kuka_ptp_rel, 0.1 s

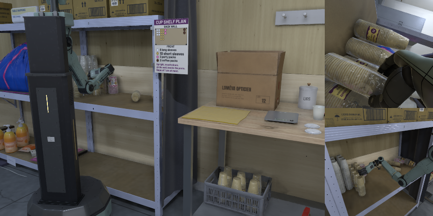R joints 18 27 89 69 -85 -138, 755 15 989, 89 29 -35, -32 95 -1, 55, tips 18 19 148, 27 95 150, 5 91 150, -16 88 146. Torso joints 603. Base. Camera -1814 -900 1326, 97 11 -23, 11 -99 -1

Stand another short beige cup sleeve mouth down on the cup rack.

GRIP(40.0)
SET_ring({ring_x -0.3, ring_y 1.8, ring_z 0.4})
